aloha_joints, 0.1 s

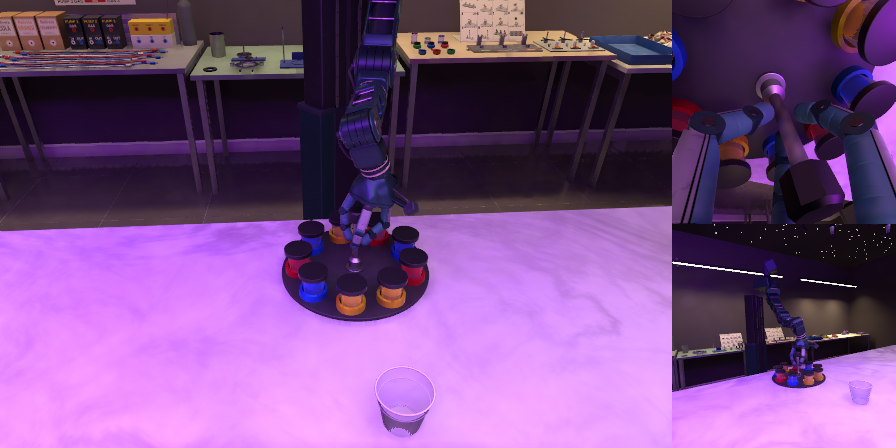R joints 53 53 35 20 -99 62, 417 -441 85, -11 -27 -95, -38 -88 30, 22, tips 0 -20 153, 17 10 152, -16 9 152. Torso joints 814. Base. Camera 1013 -1057 671, -62 57 -54, 68 73 0
[0.918, 0.925, 0.611, 0.350, -1.725, 1.081, 0.15, 0.000, -0.020, 0.153, 0.017, 0.010, 0.152, -0.016, 0.009, 0.152, 0.814, 0.000, 0.000, 0.000]

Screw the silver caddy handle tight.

[0.919, 0.921, 0.619, 0.226, -1.869, 0.609, 0.15, 0.000, -0.019, 0.152, 0.017, 0.010, 0.152, -0.016, 0.010, 0.152, 0.814, 0.000, 0.000, 0.000]
